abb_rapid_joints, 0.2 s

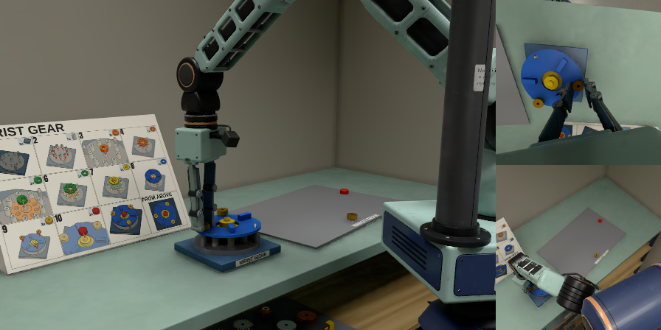R joints -88 42 -37 96 30 53 165, 275 462 88, -1 0 -100, -82 58 0, 25. Torso joints 381. Base. Camera -691 492 386, 97 -12 -19, -12 -99 0
MoveAbsJ [-88.1,41.8,-36.8,95.5,30.1,53.2,165.0], vmax, fine, tool0;
g_MoveTo 24.5;
Set_torso [380.9];
Set_base [0.0,0.0,0.0];

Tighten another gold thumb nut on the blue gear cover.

MoveAbsJ [-88.1,41.7,-36.8,95.5,30.0,53.3,165.0], vmax, fine, tool0;
g_MoveTo 37.7;
Set_base [-0.2,0.0,0.0];
